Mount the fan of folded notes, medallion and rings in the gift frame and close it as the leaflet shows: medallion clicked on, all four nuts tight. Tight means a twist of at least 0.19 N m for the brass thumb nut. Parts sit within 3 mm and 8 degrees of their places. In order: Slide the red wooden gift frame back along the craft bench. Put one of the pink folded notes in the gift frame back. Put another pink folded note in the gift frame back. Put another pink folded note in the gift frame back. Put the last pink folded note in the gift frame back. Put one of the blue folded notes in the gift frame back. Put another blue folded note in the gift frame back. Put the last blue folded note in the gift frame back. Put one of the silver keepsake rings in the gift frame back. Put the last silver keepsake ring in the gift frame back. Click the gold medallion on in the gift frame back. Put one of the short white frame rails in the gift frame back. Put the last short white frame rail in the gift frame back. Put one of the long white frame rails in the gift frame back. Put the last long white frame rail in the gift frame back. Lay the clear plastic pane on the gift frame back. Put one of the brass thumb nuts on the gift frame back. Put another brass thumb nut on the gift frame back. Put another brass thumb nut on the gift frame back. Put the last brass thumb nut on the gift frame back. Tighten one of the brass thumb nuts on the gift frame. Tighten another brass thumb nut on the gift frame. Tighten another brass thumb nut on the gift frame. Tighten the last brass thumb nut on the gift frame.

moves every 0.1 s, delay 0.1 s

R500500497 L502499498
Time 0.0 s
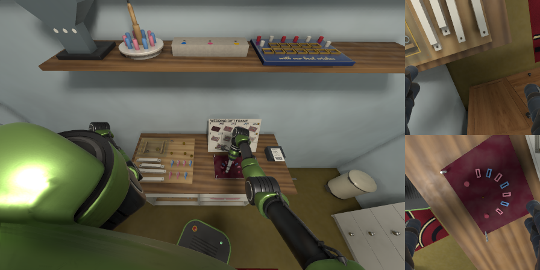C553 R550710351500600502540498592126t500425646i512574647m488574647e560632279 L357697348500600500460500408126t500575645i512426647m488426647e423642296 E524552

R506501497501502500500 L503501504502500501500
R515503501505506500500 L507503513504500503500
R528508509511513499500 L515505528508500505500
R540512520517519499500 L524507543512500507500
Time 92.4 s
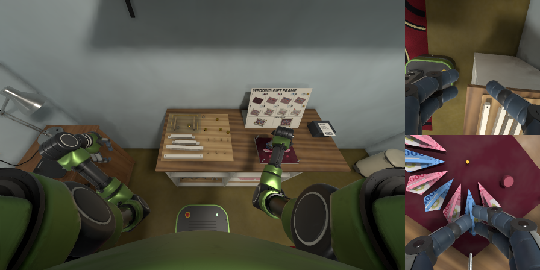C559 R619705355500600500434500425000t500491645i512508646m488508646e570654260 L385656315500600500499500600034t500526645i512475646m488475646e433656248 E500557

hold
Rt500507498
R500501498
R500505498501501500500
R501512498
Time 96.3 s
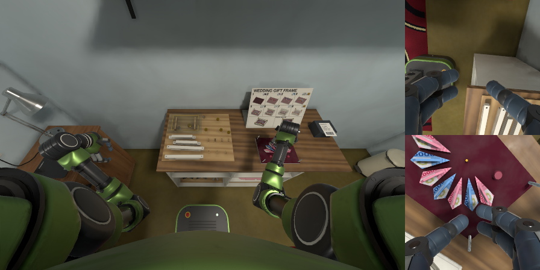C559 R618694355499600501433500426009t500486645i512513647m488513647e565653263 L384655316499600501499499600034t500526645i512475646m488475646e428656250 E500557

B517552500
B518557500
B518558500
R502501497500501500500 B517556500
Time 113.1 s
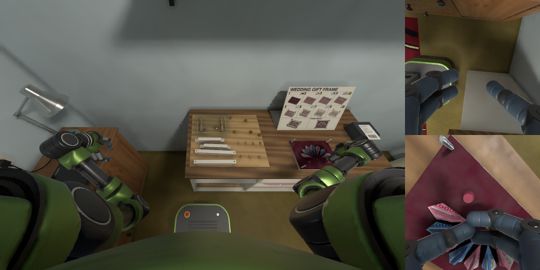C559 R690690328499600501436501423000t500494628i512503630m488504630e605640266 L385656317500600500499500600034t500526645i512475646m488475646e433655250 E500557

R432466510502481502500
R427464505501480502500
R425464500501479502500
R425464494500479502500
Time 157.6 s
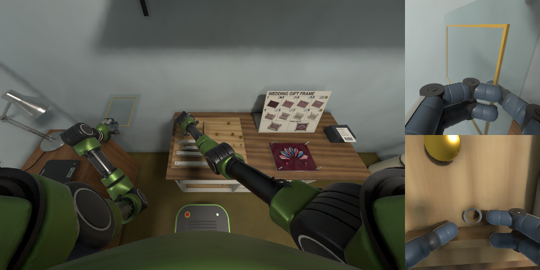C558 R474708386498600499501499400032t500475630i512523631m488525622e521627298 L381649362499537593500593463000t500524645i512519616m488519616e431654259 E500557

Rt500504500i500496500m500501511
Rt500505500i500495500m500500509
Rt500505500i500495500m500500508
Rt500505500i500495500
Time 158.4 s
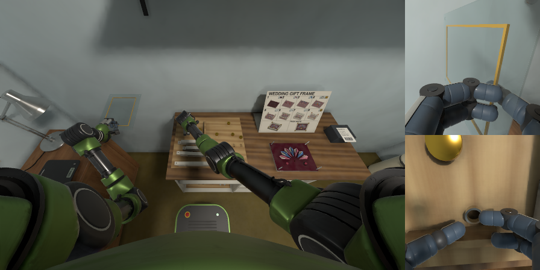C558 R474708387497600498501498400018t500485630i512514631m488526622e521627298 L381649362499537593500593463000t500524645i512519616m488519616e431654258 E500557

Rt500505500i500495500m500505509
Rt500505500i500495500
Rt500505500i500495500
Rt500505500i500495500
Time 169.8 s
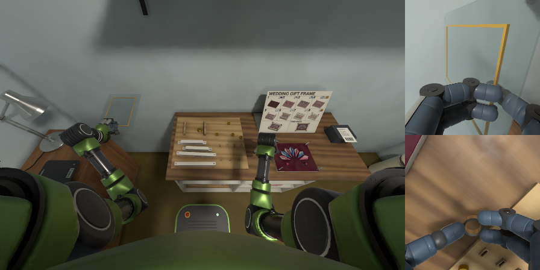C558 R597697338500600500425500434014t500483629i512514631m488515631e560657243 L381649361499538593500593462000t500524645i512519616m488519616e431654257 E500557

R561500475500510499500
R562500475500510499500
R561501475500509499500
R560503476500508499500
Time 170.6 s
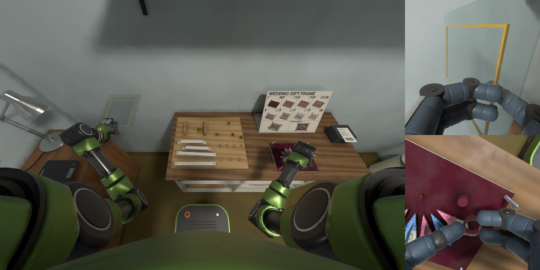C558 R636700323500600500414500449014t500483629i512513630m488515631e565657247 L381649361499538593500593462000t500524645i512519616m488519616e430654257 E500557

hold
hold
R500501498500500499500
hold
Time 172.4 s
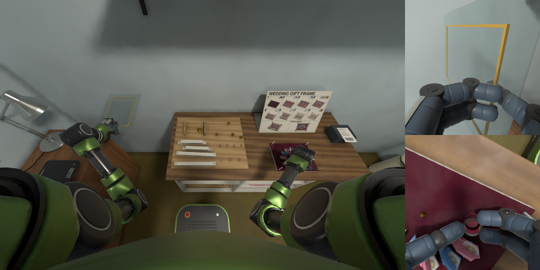C558 R638707323500600500414500450014t500483629i512513631m488515631e566657247 L381649361499538593500593462000t500524645i512519616m488519616e431654257 E500557

hold
hold
hold
hold
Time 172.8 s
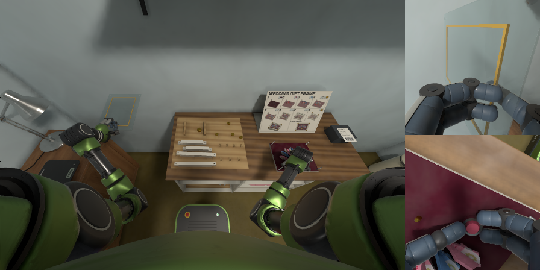C558 R638710323500600500414500450013t500484629i512513631m488515631e566657247 L381649361499538593500593462000t500524645i512519616m488519616e431654257 E500557

Rt500501500i500499499m500498499
Rt500500501i500499500m500499500
Rt500498500i500502500m500502500
Rt500497500i500503500m500503500
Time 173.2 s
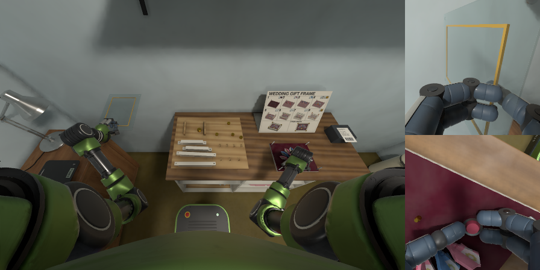C558 R638710323500600500414500450014t500483629i512514631m488515631e566657247 L381649361499538593500593462000t500524645i512519616m488519616e431654257 E500557

Rt500496500i500504500m500504500
Rt500493500i500508500m500506500
Rt500495500
Rt500498500
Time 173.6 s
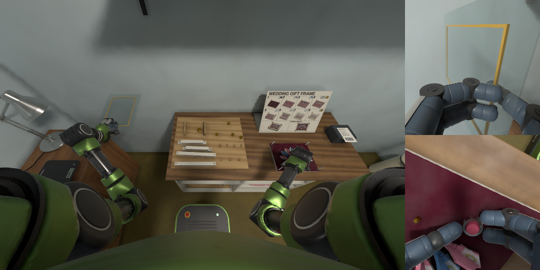C558 R638710323500600500414500450025t500477629i512520631m488520631e566657247 L381649361499538593500593462000t500524645i512519616m488519616e430654257 E500557

hold
Rm500501500
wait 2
R500495499
R500486499
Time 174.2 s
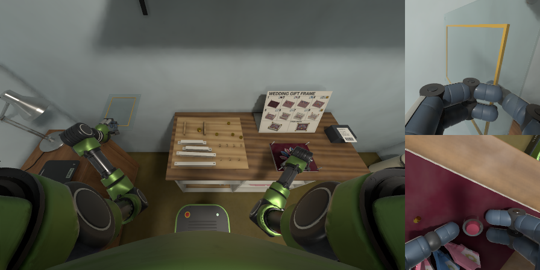C558 R638710323500600500414500450029t500477629i512523631m488522631e566657247 L381649361499538593500593462000t500524645i512519616m488519616e431654257 E500557

R500474499
R500462498
R500459498
R500462498
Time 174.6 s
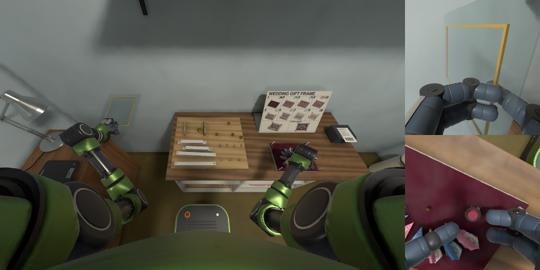C558 R638699323500600500414500450029t500477629i512523631m488522631e566657248 L381649361499538593500593462000t500524645i512519616m488519616e431654257 E500557

R500474499
R500486499
hold
hold
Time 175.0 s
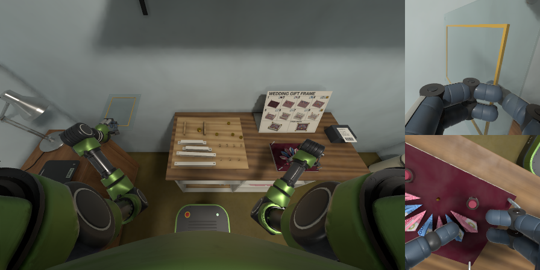C558 R638692323500600500414500450029t500477629i512523631m488522631e567656249 L381649361499538593500593462000t500524645i512519616m488519616e431654257 E500557

hold
Rt500499501
Rt500493507i500506506m500506506
Rt500477516i500521515m500522515
Rt500461516i500539516m500539516
Rt500461509i500542508m500542508
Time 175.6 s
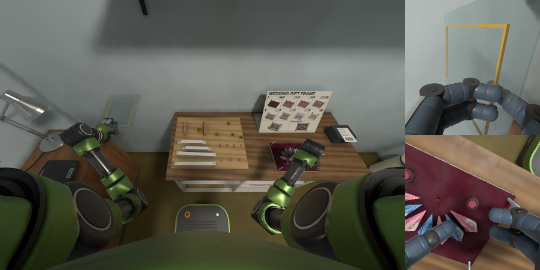C558 R638692323500600500414500450058t500461642i512537642m488537643e567656249 L381649361499538593500593462000t500524645i512519616m488519616e431654257 E500557

hold
Rt500487498i500514498m500514498
Rt500493498
Rt500496499i500502500
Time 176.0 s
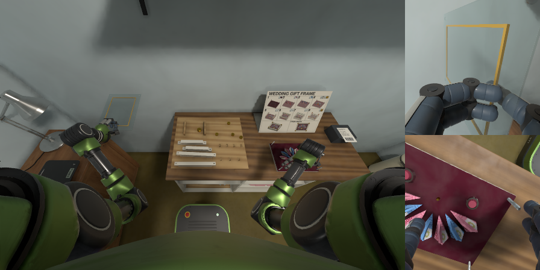C558 R638692323500600500414500450126t500428646i512573646m488573647e567656249 L381649361499538593500593462000t500524645i512519616m488519616e431654257 E500557

R498500500t500503500i500495500m500495500
R486500505500498500500t500513500i500487500m500488500
R471500513500496500500i500488500m500488500
R451500522500493500500t500511500i500489500m500489500
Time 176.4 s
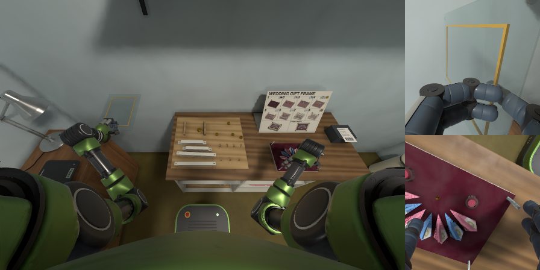C558 R637692324500600500414500449119t500431646i512567647m488567647e567656249 L381649361499538593500593462000t500524645i512519616m488519616e430654257 E500557

R436500530500490500500t500511500i500488500m500489500
R426501534500487500500t500512500i500488500m500489500
R423501535500485500500t500511500i500489500m500489500
R422501536500483501500t500511500i500488500m500489500
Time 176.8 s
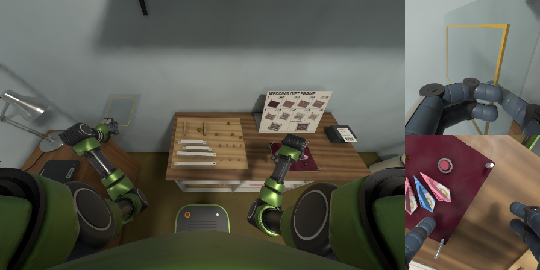C558 R614692335501600500421500438085t500448646i512550647m488551647e562657247 L381649361499538593500593462000t500524645i512519616m488519616e431654257 E500557

R422501536500482501500t500511500i500488500m500488500
R421501536500481501500t500511500i500488500m500488500
R421500536501480501500t500512500i500490500m500488500
R422500536501480501500t500503500i500497500m500498500
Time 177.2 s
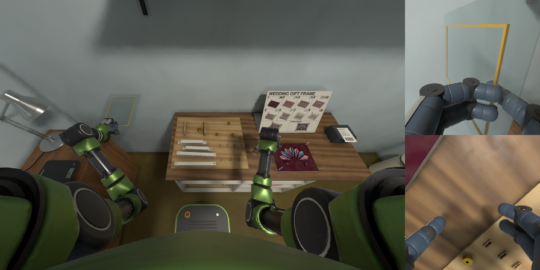C558 R587692348501600499436500423058t500461646i512536647m488537647e560657250 L381649361499538593500593462000t500524645i512519616m488519616e431654257 E500557

R422500536501479501500t500502500i500497500m500498500
R422500537500479501500t500503499m500498499
R421500537500479501500t500507499i500495499m500495499
R421500537500480501500t500502500i500499500m500499500
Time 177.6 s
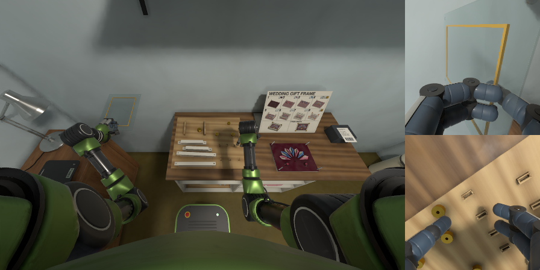C558 R559692361501600499457500409049t500466645i512533647m488533646e556655260 L381649361499538593500593462000t500524645i512519616m488519616e431654257 E500557

R422500537501481501500t500504499i500496499m500497500
R422500536501481501500t500499500i500500501m500499500
R422499537501482501500m500499500
R422499537500483501500i500501500
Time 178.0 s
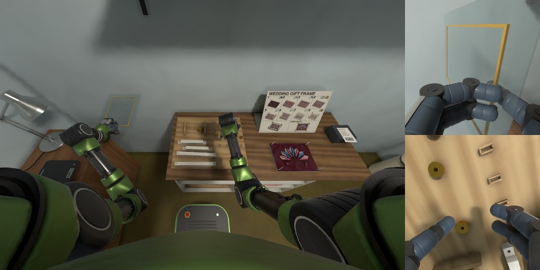C559 R535692372501600500477500403043t500470645i512530646m488531646e550652270 L381649361499538593500593462000t500524645i512519616m488519616e431654256 E500557

R423500537500485501500
R428504534500488501500
R436509529501491501500
R456516520501494502500
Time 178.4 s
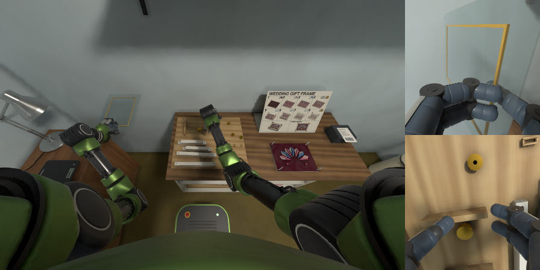C559 R505693386502600499496499400045t500468645i512531646m488531646e536640288 L381649361499538593500593462000t500524645i512519616m488519616e431654256 E500557

R475521511
R492517504
R499509500
hold
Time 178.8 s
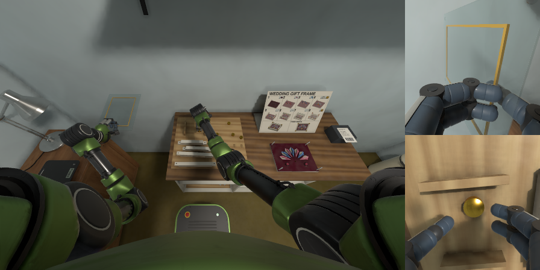C559 R496699390500600499500499400045t500468645i512531646m488531646e533636292 L381649361499538593500593462000t500524645i512519616m488519616e431654256 E500557

hold
hold
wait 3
R503499498
hold
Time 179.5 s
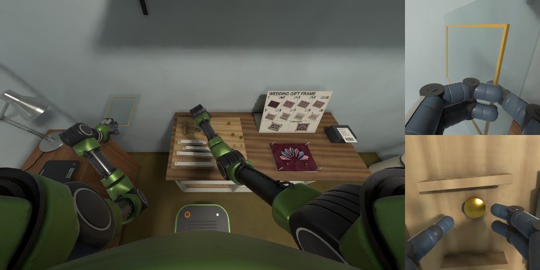C559 R496699391500600500500500400045t500468645i512531646m488531646e533636292 L381649361499538593500593462000t500524645i512519616m488519616e431654256 E500557

hold
hold
R502511498
R502521497500500499500
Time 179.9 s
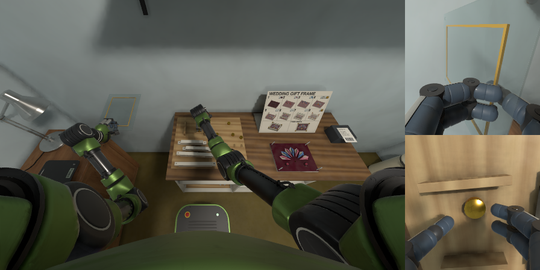C559 R496699391500600500500500400045t500468645i512531646m488531646e533636292 L381649361499538593500593462000t500524645i512519616m488519616e431654256 E500557

R503525497
R502520497
R502512497
hold
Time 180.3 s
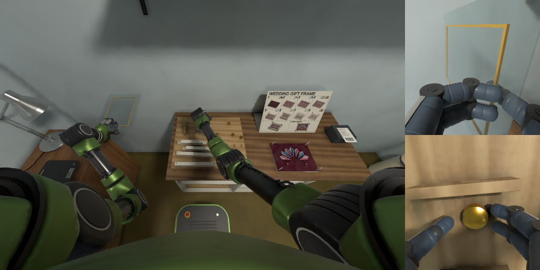C559 R497707390501600499500499400045t500468645i512531646m488531646e532635293 L381649361499538593500593462000t500524645i512519616m488519616e431654256 E500557

hold
hold
Rt500504500i500496500m500496500
Rt500511500i500488500m500489500
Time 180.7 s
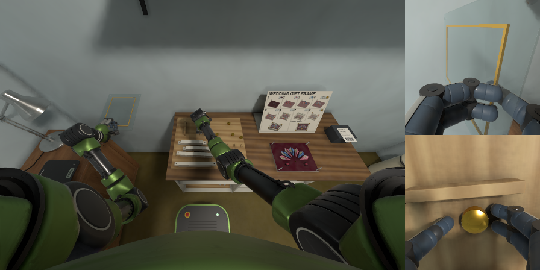C559 R497708390501600500500500400044t500469645i512530646m488530646e532635293 L381649361499538593500593462000t500524645i512519616m488519616e431654256 E500557

Rt500506500i500496500m500496500
Rt500506499i500495499m500495499
Rt500512496i500491497m500490497
Rt500516495i500487497m500487497
